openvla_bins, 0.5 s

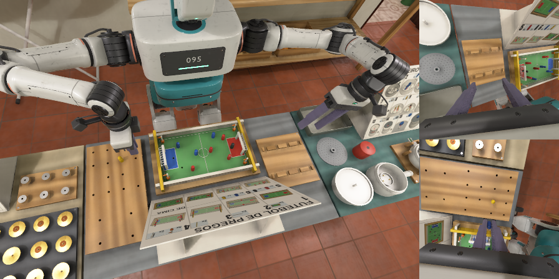R -247 29 701, -8 46 88, -23 -87 43, 12. L 349 -50 744, -40 49 77, -88 1 -47, 76. Base. Camera 747, 8 -46 -89

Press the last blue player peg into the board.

207 142 123 128 128 128 0 128 128 128 128 128 128 152 128 128 128
